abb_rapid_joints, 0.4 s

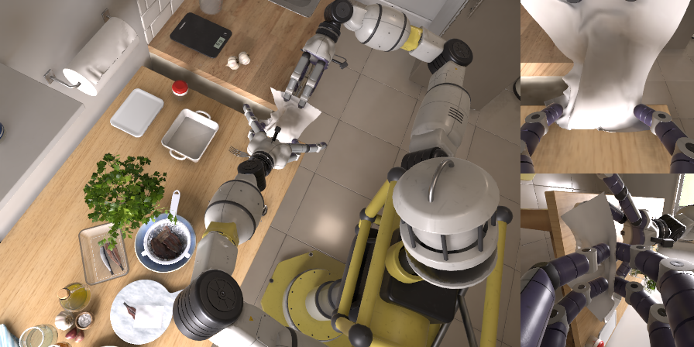R joints 120 97 -110 109 147 -79 -71, 493 -507 157, 9 87 -49, 5 49 87, 0, tips 29 -7 235, 29 17 236, -29 14 236, -29 -11 235. L joints 112 -5 -118 96 -135 -6 -27, 495 -432 45, -10 -88 -47, -99 12 0, 202, tips 29 159 208, 29 -164 206, -29 -85 235, -29 57 235. Torso joints 524. Camera 462 322 1295, 4 -40 -91, -93 -35 11
T_ROB_R: MoveAbsJ [120.2,97.0,-109.8,109.2,147.0,-79.2,-71.2], vmax, fine, tool0;
T_ROB_R: g_MoveTo 0.0;
T_ROB_R: Set_thumb [28.9,-6.9,235.0];
T_ROB_R: Set_index [29.5,16.8,236.4];
T_ROB_R: Set_middle [-29.5,13.6,236.5];
T_ROB_R: Set_ring [-29.5,-10.8,234.6];
T_ROB_L: MoveAbsJ [111.7,-5.3,-118.3,96.3,-134.8,-6.2,-27.1], vmax, fine, tool0;
T_ROB_L: g_MoveTo 201.7;
T_ROB_L: Set_thumb [29.5,158.8,208.3];
T_ROB_L: Set_index [29.5,-164.2,206.0];
T_ROB_L: Set_middle [-29.5,-85.3,234.6];
T_ROB_L: Set_ring [-29.5,56.5,234.8];
Set_torso [523.7];

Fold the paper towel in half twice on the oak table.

T_ROB_R: MoveAbsJ [120.2,96.6,-109.2,109.7,145.3,-79.5,-70.0], vmax, fine, tool0;
T_ROB_R: Set_thumb [29.5,9.0,228.0];
T_ROB_R: Set_index [29.5,-9.2,224.7];
T_ROB_R: Set_middle [-29.5,-11.3,224.9];
T_ROB_R: Set_ring [-29.5,11.3,225.0];
T_ROB_L: MoveAbsJ [111.0,-4.6,-118.2,96.8,-135.0,-5.8,-27.7], vmax, fine, tool0;
T_ROB_L: Set_thumb [29.5,158.7,208.2];
T_ROB_L: Set_index [29.5,-164.8,205.8];
T_ROB_L: Set_middle [-29.5,-85.2,235.1];
T_ROB_L: Set_ring [-29.5,58.2,234.7];
